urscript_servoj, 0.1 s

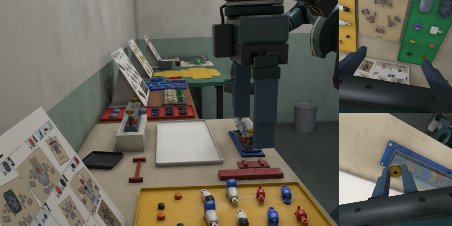R joints 22 107 -47 120 -87 62 160, 289 -458 85, 0 0 -100, -64 77 0, 23. L joints -25 124 31 97 121 -88 23, 426 376 305, 0 0 -100, 0 100 0, 110. Torso joints 381. Base. Camera 514 790 429, 2 -97 -26, -100 -1 -4
servoj([0.3839, 1.8725, -0.8124, 2.1025, -1.5213, 1.0822, 2.7926]) # right
rq_move(201) # right
servoj([-0.4360, 2.1720, 0.5430, 1.7005, 2.1077, -1.5285, 0.4089]) # left
rq_move(0) # left
set_torso([0.381])
set_base([0.000, 0.000, 0.0000])

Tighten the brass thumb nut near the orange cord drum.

servoj([0.3826, 1.8710, -0.8134, 2.1021, -1.5237, 1.0806, 2.7936]) # right
rq_move(169) # right
set_base([0.000, 0.000, -0.0001])
